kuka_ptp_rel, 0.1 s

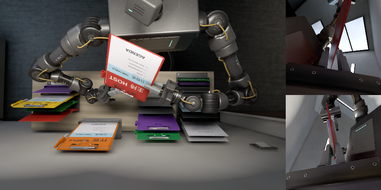R joints 38 63 -88 124 38 58 22, 324 -183 1191, -9 77 63, -72 38 -57, 12. L joints 67 31 -59 129 -30 24 50, 314 -37 1291, -46 -89 -2, 72 -38 58, 22. Torso joints 832. Base. Camera 390 -56 2106, -4 -1 -100, 6 100 -1

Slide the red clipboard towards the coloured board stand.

R: GRIP(0.2)
L: GRIP(0.5)
